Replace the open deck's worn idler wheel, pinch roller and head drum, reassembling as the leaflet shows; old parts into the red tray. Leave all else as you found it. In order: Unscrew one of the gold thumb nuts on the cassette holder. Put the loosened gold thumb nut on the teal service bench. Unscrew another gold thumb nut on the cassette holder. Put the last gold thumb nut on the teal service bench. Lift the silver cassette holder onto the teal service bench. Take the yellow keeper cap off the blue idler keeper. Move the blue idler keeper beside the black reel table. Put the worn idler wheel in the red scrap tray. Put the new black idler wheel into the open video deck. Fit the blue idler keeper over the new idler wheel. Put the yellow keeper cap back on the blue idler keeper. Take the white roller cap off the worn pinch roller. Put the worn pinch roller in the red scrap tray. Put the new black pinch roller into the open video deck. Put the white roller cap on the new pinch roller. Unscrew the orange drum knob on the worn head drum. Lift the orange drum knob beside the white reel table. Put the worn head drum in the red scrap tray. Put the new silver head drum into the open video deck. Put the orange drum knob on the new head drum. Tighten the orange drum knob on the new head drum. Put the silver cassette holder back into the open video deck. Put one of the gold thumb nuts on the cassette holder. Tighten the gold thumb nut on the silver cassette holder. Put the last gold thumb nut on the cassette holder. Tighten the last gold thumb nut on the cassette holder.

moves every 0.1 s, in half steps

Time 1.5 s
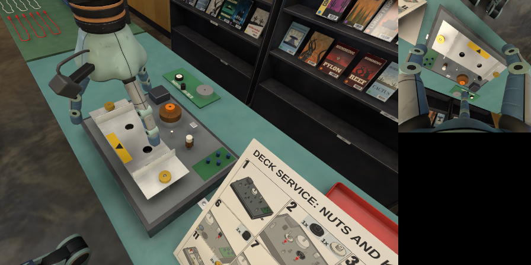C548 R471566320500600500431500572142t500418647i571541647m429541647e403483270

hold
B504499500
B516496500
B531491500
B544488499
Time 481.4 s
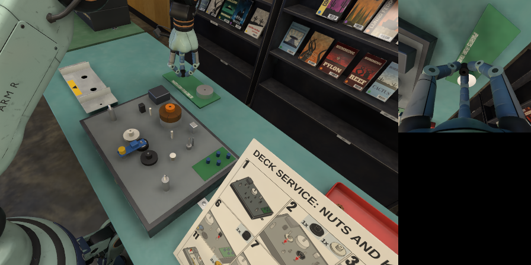C548 R492602412500600500578500563015t500484646i513507646m487507646e455516337

R499452490
R503454480
R504462470
R505472460
R507482451
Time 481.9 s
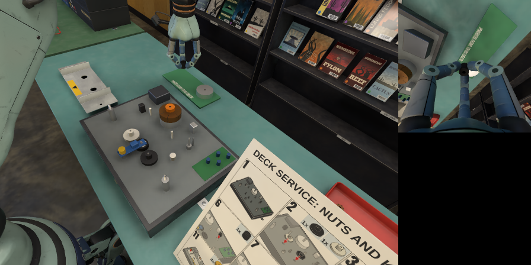C548 R492591406500600500578500563015t500484646i513507646m487507646e454509330

R506492445
R504496444
R506498447
R509498449
R508500447t500505499i496499499
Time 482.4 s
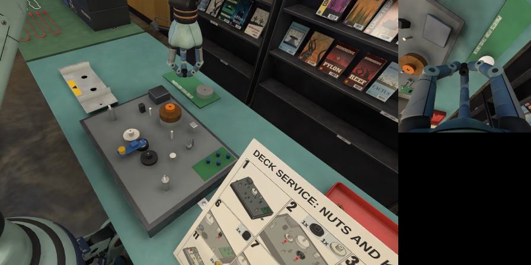C548 R494590391500600501578500563015t500484646i513507646m487507646e452500320

R506500447
R505500450
R507500449t500504498i495497498
R504500448t500503498i496497498m504497498
R505498450t500502499i498498499m503498499
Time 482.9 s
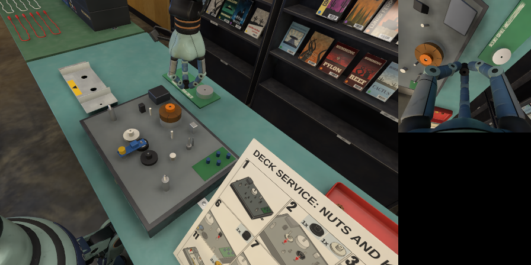C548 R496590377500600501578500563014t500485646i513508646m487508646e450494311

R505498450
R505500450t500504498i496498498m504497498
R505500450m505496497
R504500448
R504500448
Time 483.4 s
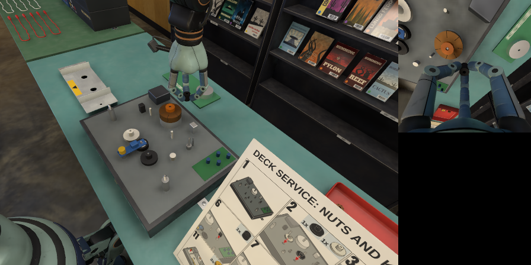C548 R497590363500600501578500563014t500485646i513508646m487507646e447489303

R502502448
R502500448
R506498447
R509498449
R509498451
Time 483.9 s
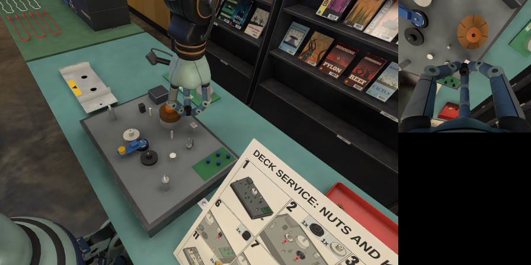C548 R498590349500600501578500563014t500484646i513508646m487507646e443486296

R507500453
R505500458
R504502464
R502506468
R502512476
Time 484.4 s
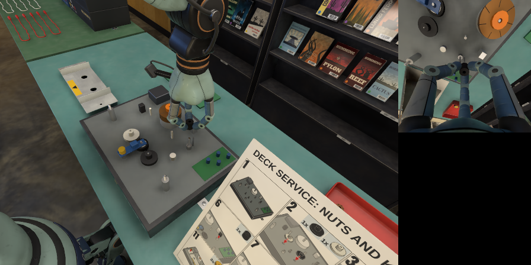C548 R499590338500600500578500563014t500484646i513508646m487507646e440484292

R501518486498500500500
R502518494
R500516496
R498510498
R500506500
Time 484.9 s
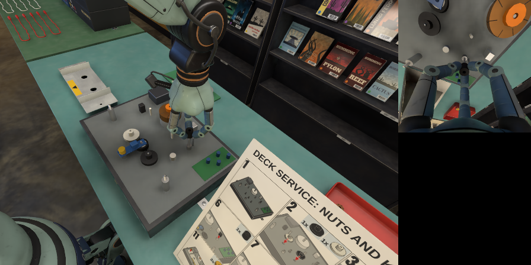C548 R499594335499600500578501563014t500484646i513508646m487507646e441484292

Ri496497498m505497498
hold
hold
hold
R500504500
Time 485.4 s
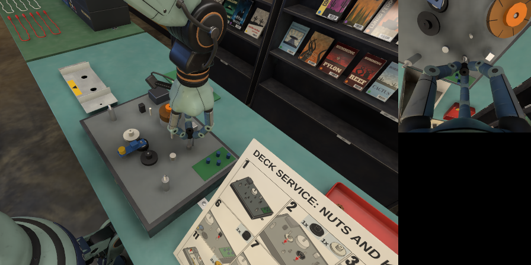C548 R500595336500600500578501563014t500484646i513507646m487508646e442485292

R500508500
R500510502
R500508502
R500506500
R500504498
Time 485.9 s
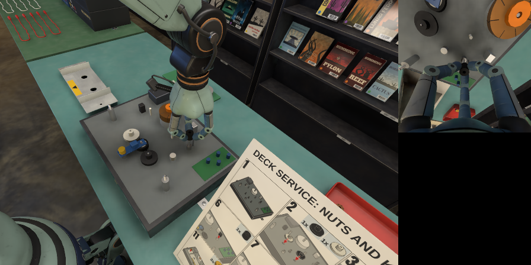C548 R500597336500600500578501563014t500484646i513507646m487508646e442485293

R500506500
R500506500
R500506500
R500506500
R498508500
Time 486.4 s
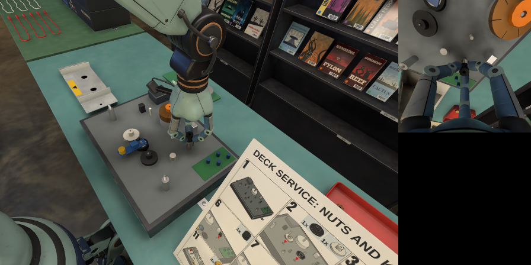C548 R500598336500600500578501563014t500484646i513507646m487508646e443485294

R498510500
R500512500
R500512500
R500512500
R500512500
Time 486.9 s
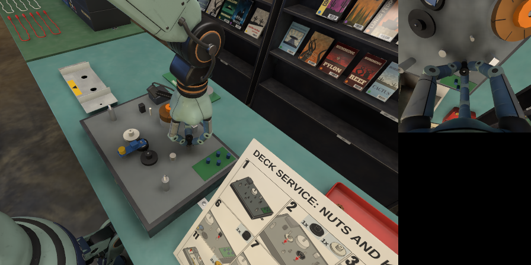C548 R499601336500600500578501563014t500484646i513507646m487508646e444486295

R500512502
R500512502
R500508502
R500504500
R500504500
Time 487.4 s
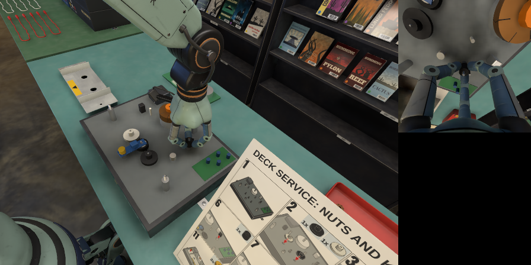C548 R500604336500600500578501563014t500484646i513507646m487507646e446487296

R500500500
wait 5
Rt500502499i498499499m503498498
Rt500501500i499500500m501500500
Rt500498500i502501500m498501500
Rt500498500i502501500m498501500
hold
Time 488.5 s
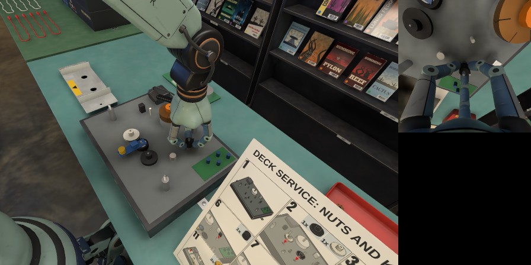C548 R500604336500600500578501563018t500482646i515508646m485508647e446486295

Rt500499500
Rt500497500i504502500m496502500
Rt500497500
Rt500497500
Ri502501500m498501500
hold
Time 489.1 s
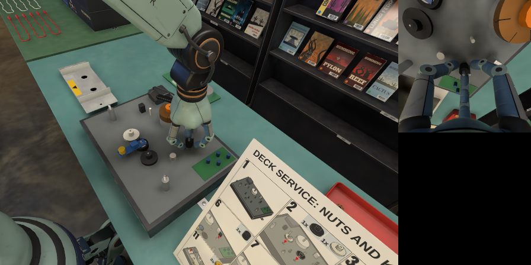C548 R500604336500600500578501563027t500478646i519511646m481511647e446486295

hold
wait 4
R500494502
R500486502
R500478500
R500474500
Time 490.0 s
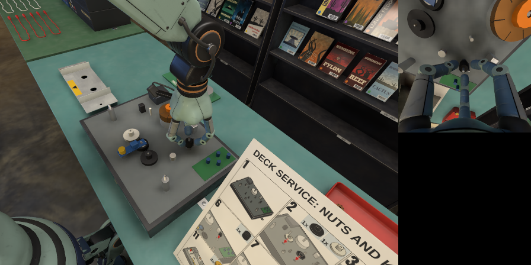C548 R500600336500600500578500563028t500478646i519511646m481511647e444486295

R500476500
R500482498
R493480492
R485478485i499500500m501499500
R474484476m501500500
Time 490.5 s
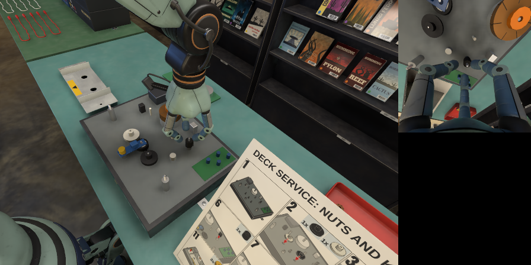C548 R497594333500600500578500563027t500478646i519511646m481511647e440484291

R466496472500498500500
R466508472
R468516476500500500500
R479526483m499500500
R491530493
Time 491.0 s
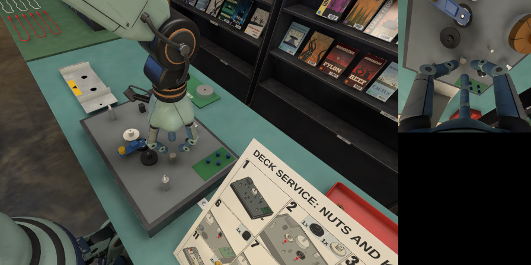C548 R490598328500600500577500563027t500478646i518511646m482511647e434482287

R498526496500500500500
R500516498
hold
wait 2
R500502500t500502499i497498499m503498499
R500508500t500504499i495497498m506497498
